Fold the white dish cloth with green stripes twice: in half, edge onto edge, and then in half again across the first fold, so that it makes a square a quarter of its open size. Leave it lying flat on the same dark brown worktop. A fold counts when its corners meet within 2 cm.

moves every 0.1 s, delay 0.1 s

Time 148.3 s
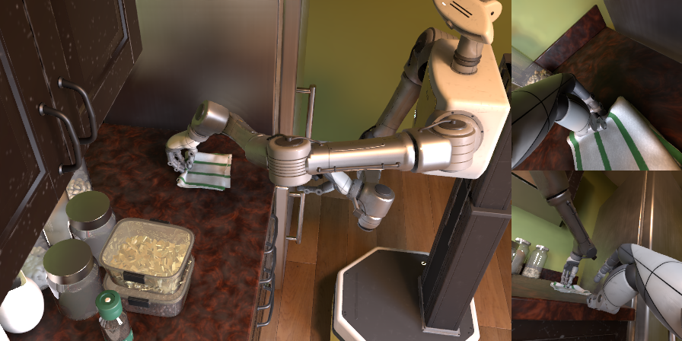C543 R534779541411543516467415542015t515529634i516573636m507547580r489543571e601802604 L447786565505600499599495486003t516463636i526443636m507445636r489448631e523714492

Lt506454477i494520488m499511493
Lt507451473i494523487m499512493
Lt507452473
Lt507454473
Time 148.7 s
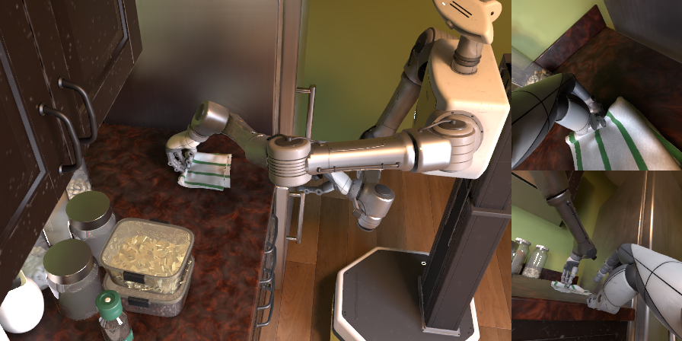C543 R534779541411543516467415542015t515529634i516573636m507547580r489543571e601802604 L447787565505600499599495486000t517459635i526445636m508446635r489449631e523714492

Lt507454473m497513493
Lt507454473
Lt507454473
Lt507455473m500513493
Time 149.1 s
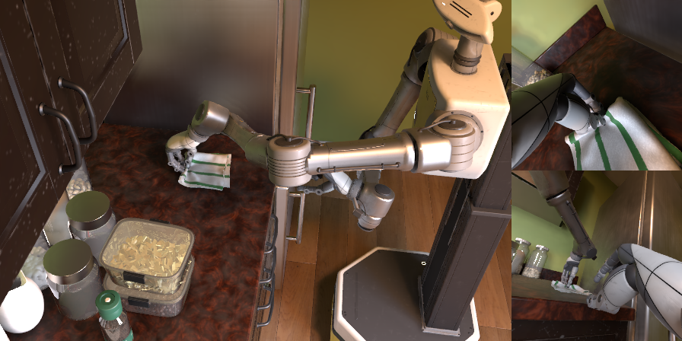C543 R534779541411543516467415542015t515529634i516573636m507547580r489543571e601802604 L447787565505600499599495486000t517457634i526444636m505446635r489449631e523714492

Lt507455474
Lt506455474
Lt507455474
Lt507455473i492527486
Lt507455473
Lt507455474
Lt507455474
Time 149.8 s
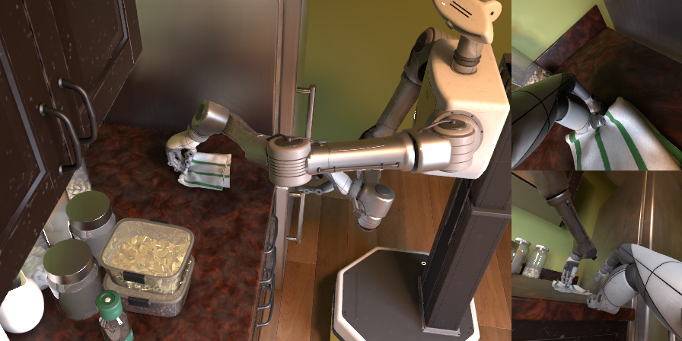C543 R534779541411543516467415542015t515529634i516573636m507547580r489543571e601802604 L447786565505600499599495486000t517457634i526444636m508446635r489449631e523714492

Lt507455474
Lt507455474
Lt507455474
Lt507455474
Lt507455474
Lt507455474
Lt507455474
Lt507455474
Lt507455474
Lt507455474
Lt507455474
Lt507455474
Lt507455474
Lt507455474
Lt507455474
Lt507455474
Lt507455474
Lt507455474
Lt507455474
Lt507455474
Lt507455474
Lt507455474
Lt507455474
Lt507455474
Lt507455474
Lt507455474
Lt507455474
Lt507455474
Lt507455474
Lt507455474
Lt507455474
Lt507455474
Lt507455474
Lt507455474
Lt507455474
Lt507455474
Lt507455474
Lt507455474
Lt507455473
Lt507455473
Lt507455474
Lt507455474
Lt507455474
Lt507455473
Lt507455473
Lt507455474
Lt507455474
Lt507455474
Lt507455474
Lt507455473
Lt507455473
Lt507455474
Lt507455474
Lt507455474
Lt507455473
Lt507455473
Lt507455474
Lt507455474
Lt507455474
Lt507455473
Lt507455473
Lt507455474
Lt507455474
Lt507455474
Lt507455474
Lt507455473
Lt507455473
Lt507455474
Lt507455474
Lt507455474
Lt507455473
Lt507455473
Lt507455474
Lt507455474
Lt507455474
Lt507455473
Lt507455473
Lt507455474
Lt507455474
Lt507455474
Lt507455473
Lt507455473
L502498500500500499500t507455474
L504493500t507455474
L506486500t507455474
L507480499t507455474
L509478498500500499500t507455474
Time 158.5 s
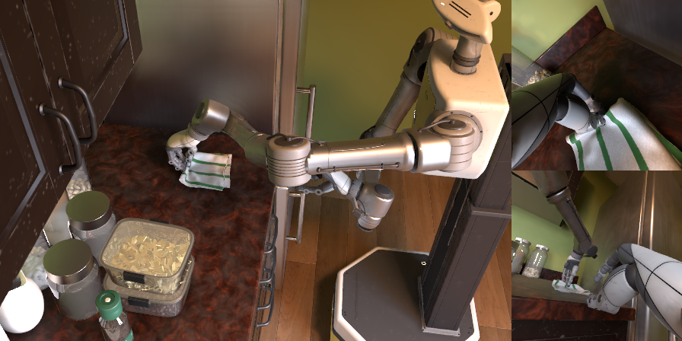C543 R534779541411543516467415542015t515529634i516573636m507547580r489543571e601802604 L448784565506600499599494485000t517457634i526444636m508446635r489449631e523713490

L510480498t507455473
L509484499t507455473
L506489500t507455473
L504494500t507455474
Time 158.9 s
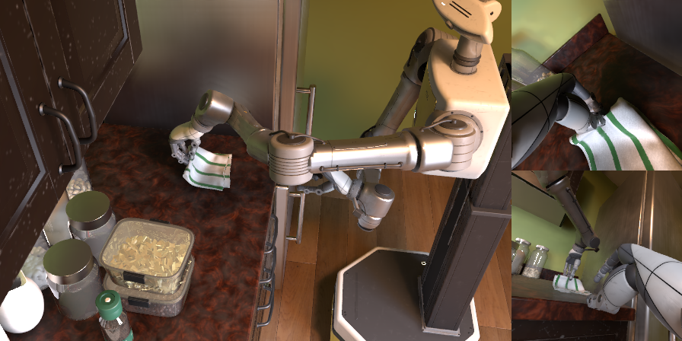C543 R534779541411543516467415542015t515529634i516573636m507547580r489543571e601802604 L452776564507600500599493485000t517457634i526444636m508445635r489449631e523708487

Lt507455474
Lt507455474
Lt507455473
Lt507455473
Lt507455473
Lt507455474
Lt507455474
Lt507455474
Lt507455473
Lt507455473
Lt507455473
Lt507455474
Lt507455474
Lt507455473
Lt507455473
Lt507455473
Lt507455474
Lt507455474
Lt507455473
Lt507455473
Lt507455473
Lt507455474
Lt507455474
Lt507455473
Lt507455473
Lt507455473
Lt507455474
Lt507455474
Lt507455473
Lt507455473
Lt507455473
Lt507455474
Lt507455474
Lt507455473
Lt507455473
Lt507455473
Lt507455474
Lt507455474
Lt507455473
Lt507455473
Lt507455473
Lt507455474
Lt507455474
Lt507455473
Lt507455473
Lt507455473
Lt507455474
Lt507455474
Lt507455473
Lt507455473
Lt507455473
Lt507455474
Lt507455474
Lt507455473
Lt507455473
Lt507455473
Lt507455474
Lt507455474
Lt507455473
Lt507455473
Lt507455473
Lt507455474
Lt507455474
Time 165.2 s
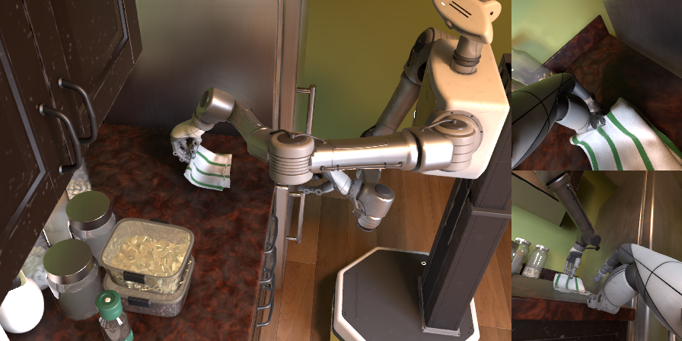C543 R534779541411543516467415542015t515529634i516573636m507547580r489543571e601802604 L452775564507600500599493485000t517457634i526444636m508445635r489449631e523707486

Lt507455473
Lt507455473
Lt507455473
Lt507455474
Lt507455474
Lt507455474
Lt507455473
Lt507455473m497514493
Lt507455473
Lt507455473
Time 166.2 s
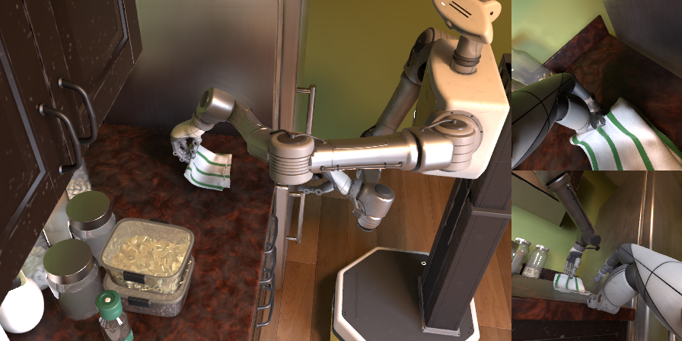C543 R534779541411543516467415542015t515529634i516573636m507547580r489543571e601802604 L452775564507600500599493485000t517457634i526444636m508445635r489449631e523707486

Lt507455473
Lt506455473
Lt506455473
Lt506455473
Lt506455473
Lt506455473
Lt506455473
Lt506455473
Lt506455473
Lt506455473
Lt506455473
Lt506455473
Lt506455473
Lt506455473
Lt506455473
Lt506455473
Lt506455473
Lt506455473
Lt506455473
Lt506455473
Lt506455473
Lt506455473
Lt506455473
L505494500500500499500t506455473
L510487499499500498500t506455473
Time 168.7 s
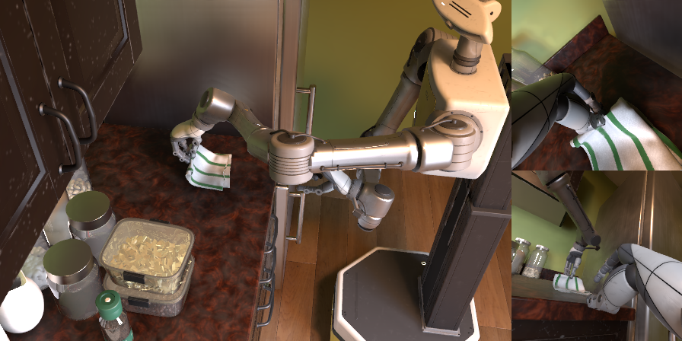C543 R534779541411543516467415542015t515529634i516573636m507547580r489543571e601802604 L452775564507600500599493485000t517456634i526444636m504446635r489449631e523707486

L517478497499500496500t506455473e502481495
L523472496499500495500t506455473
L526469496t506455473
L527470496499500498500t506455473
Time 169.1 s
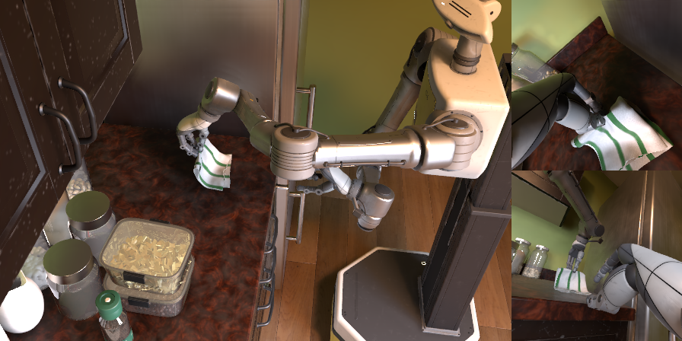C543 R534779541411543516467415542015t515529634i516573636m507547580r489543571e601802604 L460766562512599499598488486000t517456634i526444636m504446635r489449631e525700483

L527471495t506455473
L527471495t506455473
L529472495t506455473
L531473494t506455473e508481486
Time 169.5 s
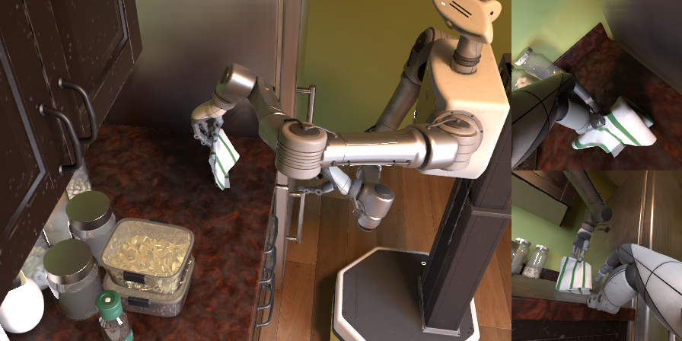C543 R534779541411543516467415542015t515529634i516573636m507547580r489543571e601802604 L471754560513599499598487486000t517456634i526444636m504446635r489449631e527692476

L532477494t506455473e508482487
L534483495t506455473e508486486
L533490495t506455473
L531496496t506455473
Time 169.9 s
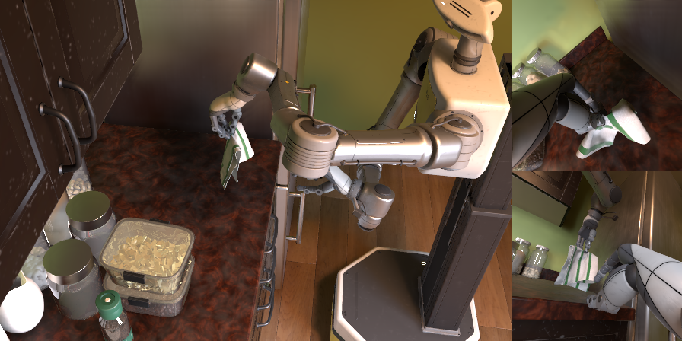C543 R534779541411543516467415542015t515529634i516573636m507547580r489543571e601802604 L483746557513599499598487486000t517456634i526444636m504446635r489449631e531685469

L527498497t506455473
L523499498t506455473
L517499499t506455473
L513500499t506455473
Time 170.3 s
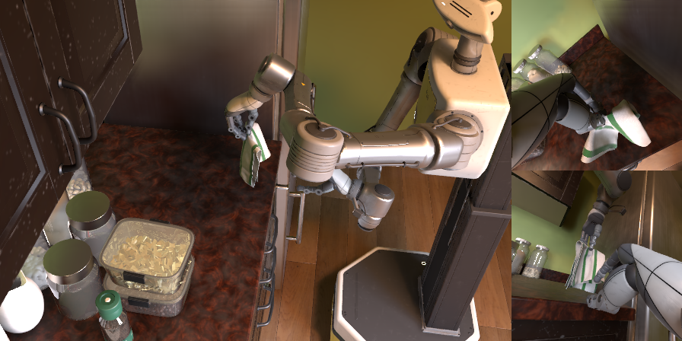C543 R534779541411543516467415542015t515529634i516573636m507547580r489543571e601802604 L495745556513599498598487486000t517456634i526444636m504446635r489449631e533683465

L508500500t506455473
L504499501t506455473
Lt506455473
Lt506455473
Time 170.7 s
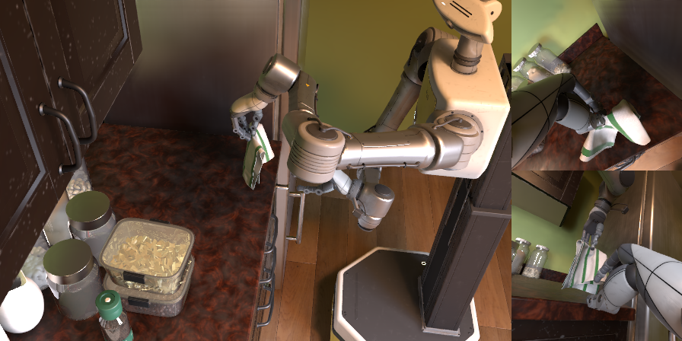C543 R534779541411543516467415542015t515529634i516573636m507547580r489543571e601802604 L498745555513599498598486486000t517456634i526444636m504446635r489449631e534683464

Lt506455473
Lt506455473
Lt506455473
Lt506455473
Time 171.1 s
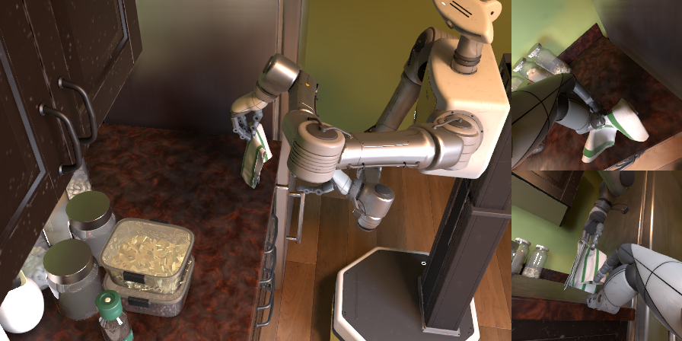C543 R534779541411543516467415542015t515529634i516573636m507547580r489543571e601802604 L498745555514599498598486486000t517456634i526444636m504446635r489449631e534683465

Lt506455473
Lt506455473
Lt506455473
Lt506455473
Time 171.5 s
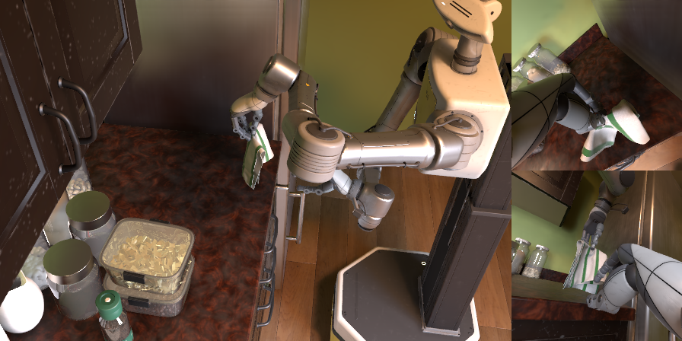C543 R534779541411543516467415542015t515529634i516573636m507547580r489543571e601802604 L498745555514599498598486486000t517456634i526444636m504446635r489449631e534683465

Lt506455473
Lt506455473
Lt506455473
Lt506455473
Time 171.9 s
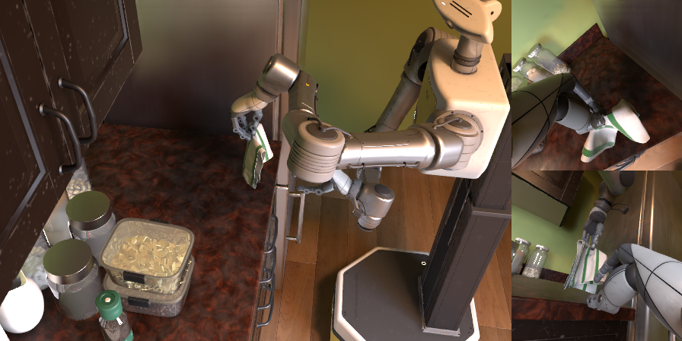C543 R534779541411543516467415542015t515529634i516573636m507547580r489543571e601802604 L498745555514599498598486486000t517456634i526444636m504446635r489449631e534683465

Lt506455473
Lt506455473
Lt506455473
Lt506455473
Lt506455473
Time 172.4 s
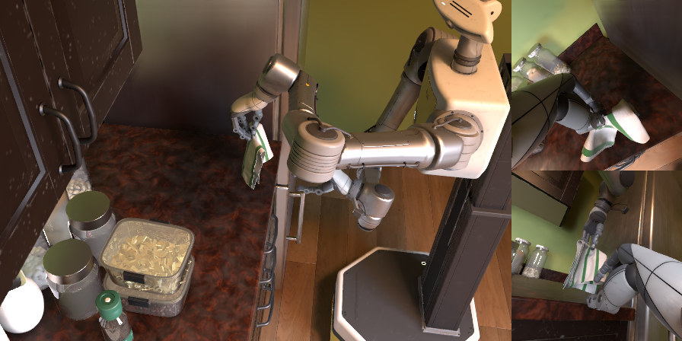C543 R534779541411543516467415542015t515529634i516573636m507547580r489543571e601802604 L498745555514599498598486486000t517456634i526444636m504446635r489449631e534683465

Lt506455473
Lt506455473
Lt506455473
Lt506455473
Lt506455473
Lt506455473
Lt506455473
Lt506455473
Lt506455473
Lt506455473
Lt506455473
Lt506455473
Lt506455473
Lt506455473
Lt506455473
Lt506455473
Lt506455473
Lt506455473
Lt506455473
Lt506455473
Lt506455473
Lt506455473
Lt506455473
Lt506455473
Lt506455473
Lt506455473
Lt506455473
Lt506455473
Lt506455473
Lt506455473
Lt506455473
Lt506455473
Lt506455473
Lt506455473
Lt506455473
Lt506455473
Lt506455473
Lt506455473
Lt506455473
Lt506455473
Lt506455473
Lt506455473
Lt506455473
Lt506455473
Lt506455473
Lt506455473
Lt506455473
Lt506455473
Lt506455473
Lt506455473
Lt506455473
Lt506455473
Lt506455473
Lt506455473
Lt506455473
Lt506455473
Lt506455473
Lt506455473
Lt506455473
Lt506455473
Lt506455473
Lt506455473
Lt506455473
Lt506455473
Lt506455473
Lt506455473
Lt506455473
Lt506455473
Lt506455473
Lt506455473
Lt506455473
Lt506455473
Lt506455473
Lt506455473
Lt506455473
Lt506455473
Lt506455473
Lt506455473
Lt506455473
Lt506455473
Lt506455473
Lt506455473
Lt506455473
Lt506455473
Lt506455473
Lt506455473
Lt506455473
Lt506455473
Lt506455473
Lt506455473
Lt506455473
Lt506455473
Lt506455473
Lt506455473
Lt506455473
Lt506455473
Lt506455473
Lt506455473
Lt506455473
Lt506455473
Lt506455473
Lt506455473
Lt506455473
Lt506455473
Lt506455473
Lt506455473
L500500501500500497500t506455473
L499501501499500493500t506455473
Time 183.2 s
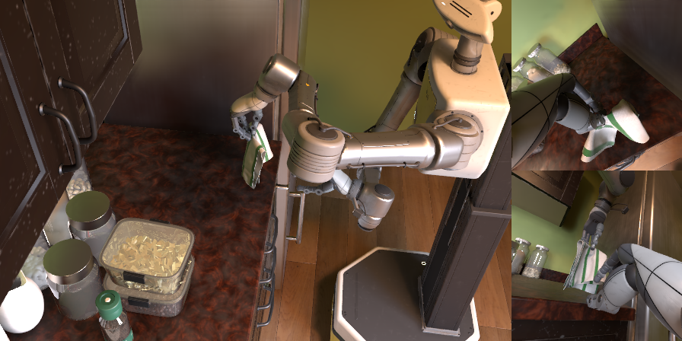C543 R534779541411543516467415542015t515529634i516573636m507547580r489543571e601802604 L498745555514599498598486486000t517456634i526444636m504446635r489449631e534683465

L497502502498500489500t506455473
L495502502498500487500t506455473
L496502502498500488500t506455473e496498512
L498501501498500490500t506455473
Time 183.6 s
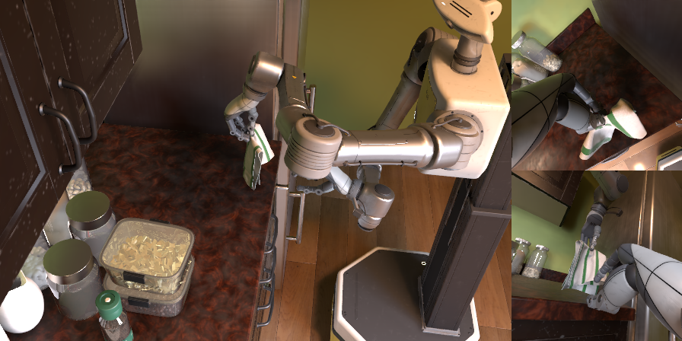C543 R534779541411543516467415542015t515529634i516573636m507547580r489543571e601802604 L496747556530595496594469486000t517456634i526444636m504446635r489449631e532683467

L500500501t506455473
Lt506455473
Lt506455473
Lt506455473
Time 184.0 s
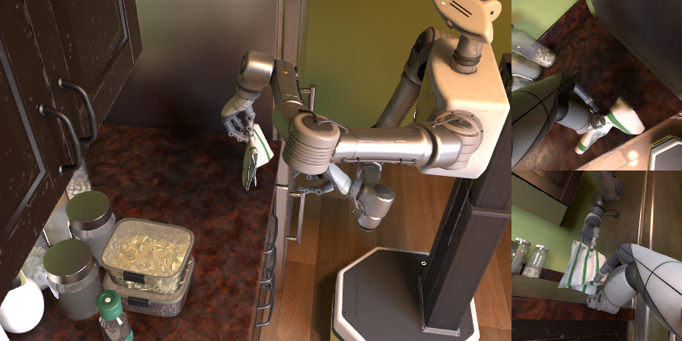C543 R534779541411543516467415542015t515529634i516573636m507547580r489543571e602802604 L496747556537593495592463486000t517456634i526444636m504446635r489449631e532683470

Lt506455473
Lt506455473
Lt506455473
Lt506455473
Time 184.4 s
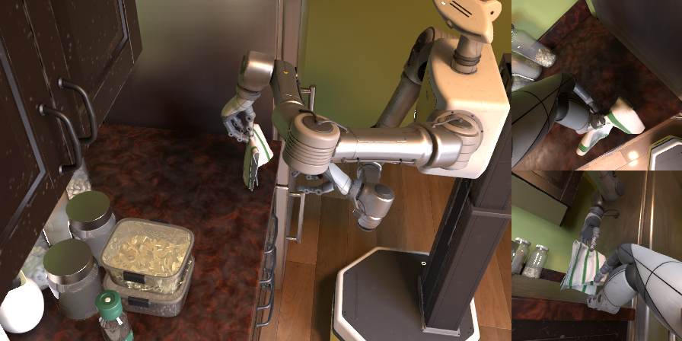C543 R534779541411543516467415542015t515529634i516573636m507547580r489543571e602802604 L496747556537593495592463487000t517456634i527443636m504446635r489449631e532683470

Lt506455473
Lt506455473
Lt506455473
Lt506455473
Lt506455473
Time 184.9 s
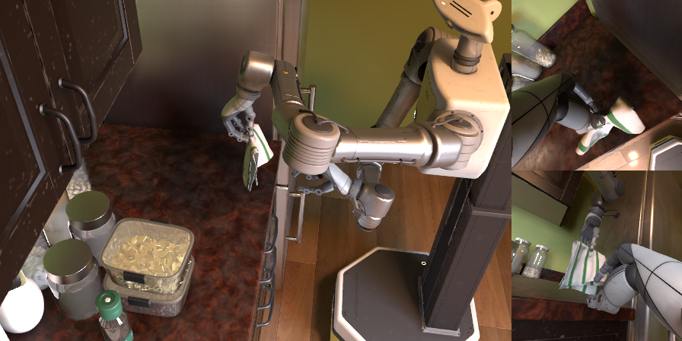C543 R534779541411543516467415542015t515529634i516573636m507547580r489543571e601802604 L496747556537593495592463487000t517456634i527443636m504446635r489449631e532683470

Lt506455473
Lt506455473
Lt506455473
Lt506455473
Lt506455473
Lt506455473
Lt506455473
Lt506455473
Lt506455473
Lt506455473
Lt506455473
Lt506455473
Lt506455473
Lt506455473
Lt506455473
Lt506455473
Lt506455473
Lt506455473
Lt506455473
Lt506455473
Lt506455473
Lt506455473
Lt506455473
Lt506455473
Lt506455473
Lt506455473
Lt506455473
Lt506455473
Lt506455473
Lt506455473
Lt506455473
Lt506455473
Lt506455473
Lt506455473
Lt506455473
Lt506455473
Lt506455473
Lt506455473
Lt506455473
Lt506455473
Lt506455473
Lt506455473
Lt506455473
Lt506455473
Lt506455473
Lt506455473
Lt506455473
Lt506455473
Lt506455473
L501501501t506455473
L500506501t506455473
L499509501t506455473
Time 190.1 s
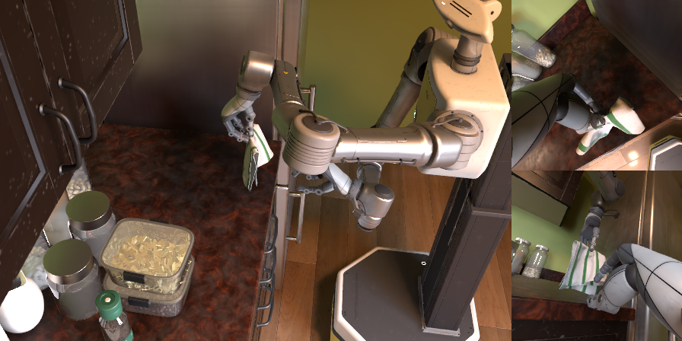C543 R534779541411543516467415542015t515529634i516573636m507547580r489543571e601802604 L496747556537593495592463487000t517456634i527443636m504446635r489449631e531683470

L497508501t506455473
L495507502500500500500t506455473
L494507503t506455473
L495505502t506455473
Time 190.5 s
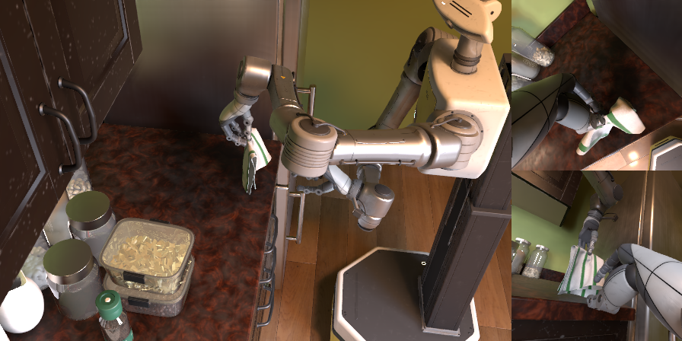C543 R534779541411543516467415542015t515529634i516573636m507547580r489543571e601802604 L495751556537593495592463487000t517456634i527443636m504446635r489449631e530685471

Lt506455473
Lt506455473
Lt506455473
Lt506455473
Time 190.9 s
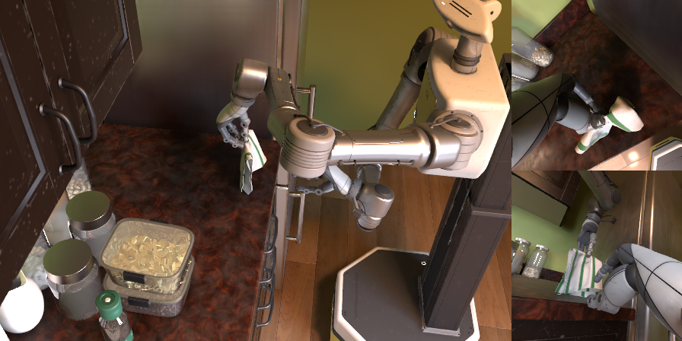C543 R534779541411543516467415542015t515529634i516573636m507547580r489543571e602802604 L493753556537593495592463487000t517456634i527443636m504446635r489449631e530686471

Lt506455473
Lt506455473
Lt506455473
Lt506455473
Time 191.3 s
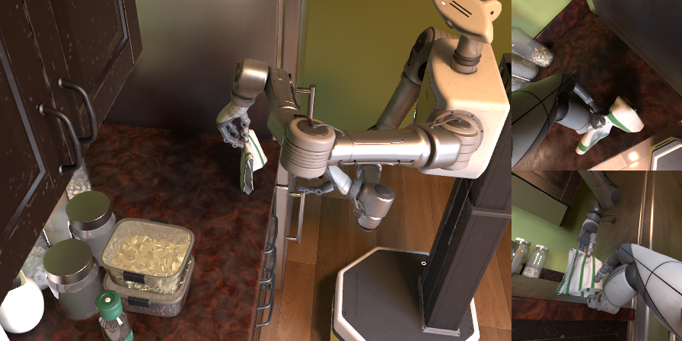C543 R534779541411543516467415542015t515529634i516573636m507547580r489543571e602802604 L493753556537593495592463487000t517456634i527443636m504446635r489449631e530686471

Lt506455473
Lt506455473
Lt506455473
Lt506455473
Lt506455473
Lt506455473
Lt506455473
Lt506455473
Lt506455473
Lt506455473
Lt506455473
Lt506455473
Lt506455473
Lt506455473
Lt506455473
Lt506455473
Lt506455473
Lt506455473
Lt506455473
Lt506455473
Lt506455473
Lt506455473
Lt506455473
L500501501t506455473
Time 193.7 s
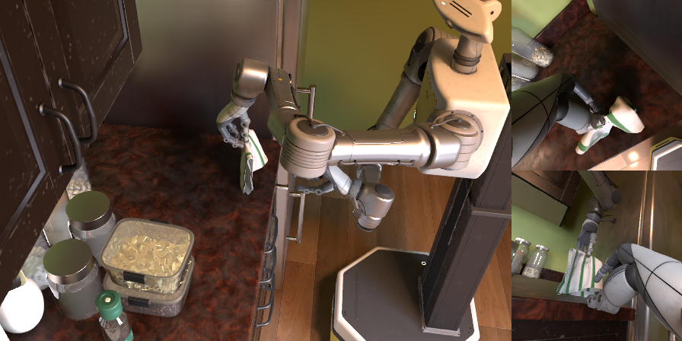C543 R534779541411543516467415542015t515529634i516573636m507547580r489543571e602802604 L493753556537593495592463487000t517456634i527443636m504446635r489449631e530686471

L499503501t506455473
L497503501t506455473
L496501501t506455473
L497500500t506455473
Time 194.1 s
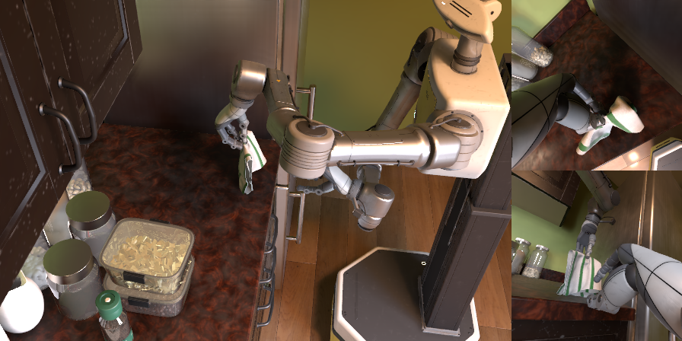C543 R534779541411543516467415542015t515529634i516573636m507547580r489543571e602802604 L491754556537593495592463487000t517456634i527443636m504446635r489449631e530687472

Lt506455473
Lt506455473
Lt506455473
Lt506455473
Lt506455473
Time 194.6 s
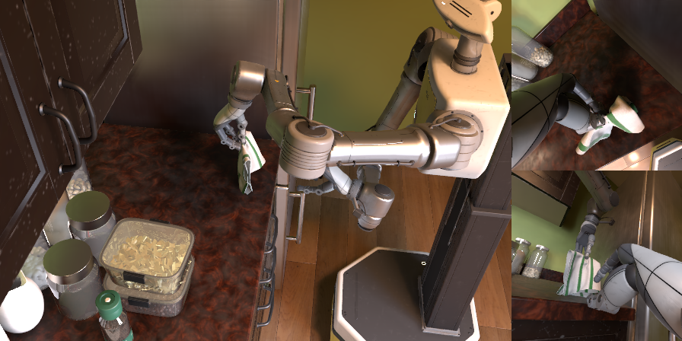C543 R534779541411543516467415542015t515529634i516573636m507547580r489543571e602802604 L491754556537593495592463487000t517456634i527443636m504446635r489449631e530688472

Lt506455473
Lt506455473
Lt506455473
Lt506455473
Lt506455473
Lt506455473
Lt506455473
Lt506455473
Lt506455473
Lt506455473
Lt506455473
Lt506455473
Lt506455473
Lt506455473
Lt506455473
Lt506455473
Lt506455473
Lt506455473
Lt506455473
Lt506455473
Lt506455473
Lt506455473
Lt506455473
Lt506455473
Lt506455473
Lt506455473
Lt506455473
L499499501t506455473
L496499501t506455473
L494500501t506455473
L494500501t506455473
